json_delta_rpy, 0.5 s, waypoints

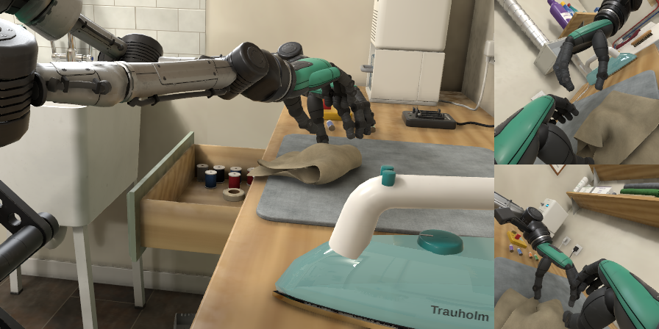R 604 148 285, 38 51 -77, 46 62 63, 42, tips 15 18 124, 21 75 126, 4 75 126, -12 76 121, -27 77 109. L 637 209 228, 32 -44 -84, -47 70 -55, 73, tips 15 -3 124, 21 -91 125, 4 -90 126, -13 -91 122, -27 -91 108. Camera 607 -720 471, -13 94 -31, 99 15 3

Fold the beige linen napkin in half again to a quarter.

{"right": {"position": {"x": -0.1, "y": 0.2, "z": 0.1}, "thumb": {"thumb_x": 0.0, "thumb_y": -0.6, "thumb_z": 0.0}, "ring": {"ring_x": 0.0, "ring_y": -0.4, "ring_z": 0.0}, "little": {"little_x": 0.1, "little_y": 0.2, "little_z": 0.0}}, "left": {"position": {"x": -0.1, "y": 0.1, "z": -6.1}, "thumb": {"thumb_x": 0.1, "thumb_y": -0.3, "thumb_z": 0.0}, "index": {"index_x": 0.0, "index_y": -0.2, "index_z": 0.0}, "middle": {"middle_x": 0.0, "middle_y": -0.2, "middle_z": 0.0}, "ring": {"ring_x": 0.0, "ring_y": -0.2, "ring_z": 0.0}}}
